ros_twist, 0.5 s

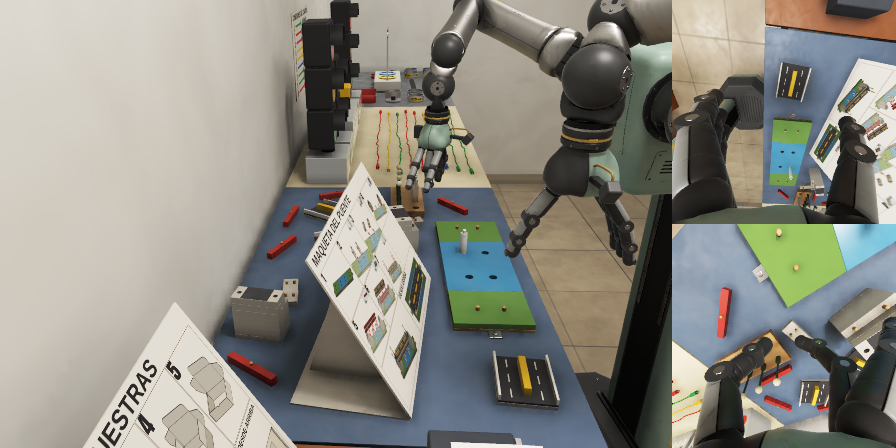R 414 -238 130, 0 1 -100, 56 83 0, 25, tips 0 -23 145, 23 103 129, 0 20 146, -23 103 129. L 349 400 265, 0 0 -100, 100 -8 0, 126, tips 0 76 145, 23 -74 147, 0 -74 147, -23 -74 147. Base. Camera 676 1082 636, -1 -90 -43, -100 2 -3

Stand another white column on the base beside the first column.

right_twist: {linear: {x: 0.035, y: -0.152, z: -0.001}, angular: {x: 0.00, y: 0.00, z: -0.11}}
right_gripper: {position: 0.026}
right_thumb: {thumb_x: 0.000, thumb_y: 0.000, thumb_z: 0.000}
right_index: {index_x: 0.000, index_y: 0.000, index_z: 0.000}
right_middle: {middle_x: 0.000, middle_y: 0.000, middle_z: 0.000}
right_ring: {ring_x: 0.000, ring_y: 0.000, ring_z: 0.000}
left_twist: {linear: {x: 0.000, y: -0.001, z: 0.000}, angular: {x: 0.00, y: 0.00, z: 0.00}}
left_gripper: {position: 0.126}
left_thumb: {thumb_x: 0.000, thumb_y: 0.000, thumb_z: 0.000}
left_index: {index_x: 0.000, index_y: 0.000, index_z: 0.000}
left_middle: {middle_x: 0.000, middle_y: 0.000, middle_z: 0.000}
left_ring: {ring_x: 0.000, ring_y: 0.000, ring_z: 0.000}
cmd_vel: {linear: {x: 0.000, y: 0.000}, angular: {z: 0.000}}
